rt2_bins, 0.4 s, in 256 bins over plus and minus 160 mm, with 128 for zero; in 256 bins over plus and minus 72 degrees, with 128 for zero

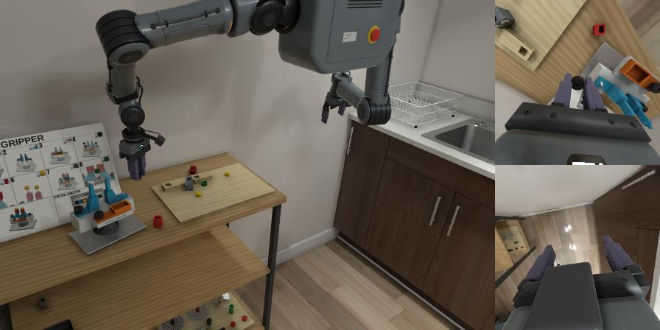R 350 -446 164, 24 -20 -95, -3 -98 20, 94. L 293 510 154, 0 0 -100, -54 84 0, 25. Base. Camera -788 855 775, 72 -52 -47, -57 -82 4

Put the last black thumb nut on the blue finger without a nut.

0 128 128 128 128 128 128 0 115 166 133 128 128 182 254 128 128 128
